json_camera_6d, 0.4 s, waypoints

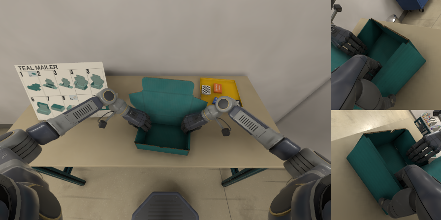R 121 111 688, -8 51 86, -98 13 -17, 3, tips 15 39 123, 20 60 125, 3 55 125, -12 53 122, -28 55 109. L -124 95 688, 10 52 85, -94 -24 26, 29, tips 15 -26 124, 21 -71 125, 4 -70 125, -12 -68 122, -28 -70 109. Base. Head 0 52. Camera 1491, 0 -61 -79
{"right": {"position": [0.121, 0.111, 0.688], "rotation": [0.197, 0.850, -0.489, -0.977, 0.128, -0.171], "gripper": 0.003, "thumb": [0.015, 0.039, 0.123], "index": [0.020, 0.060, 0.125], "middle": [0.003, 0.055, 0.125], "ring": [-0.012, 0.053, 0.122], "little": [-0.028, 0.055, 0.109]}, "left": {"position": [-0.124, 0.095, 0.688], "rotation": [-0.337, 0.820, -0.463, -0.936, -0.239, 0.258], "gripper": 0.029, "thumb": [0.015, -0.026, 0.124], "index": [0.021, -0.071, 0.125], "middle": [0.004, -0.070, 0.125], "ring": [-0.012, -0.068, 0.122], "little": [-0.028, -0.070, 0.109]}, "base": [0.000, 0.000, 0.000], "head": [0.000, 0.907]}

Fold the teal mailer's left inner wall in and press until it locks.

{"right": {"position": [0.122, 0.111, 0.688], "rotation": [0.199, 0.850, -0.488, -0.977, 0.130, -0.170], "gripper": 0.000, "thumb": [0.015, 0.067, 0.109], "index": [0.020, 0.040, 0.116], "middle": [0.005, 0.044, 0.120], "ring": [-0.012, 0.053, 0.122], "little": [-0.027, 0.055, 0.109]}, "left": {"position": [-0.123, 0.102, 0.696], "rotation": [-0.337, 0.819, -0.464, -0.936, -0.238, 0.260], "gripper": 0.013, "thumb": [0.016, -0.036, 0.122], "index": [0.021, -0.061, 0.123], "middle": [0.004, -0.065, 0.124], "ring": [-0.012, -0.063, 0.122], "little": [-0.028, -0.066, 0.109]}, "base": [0.000, 0.000, 0.000], "head": [0.000, 0.906]}
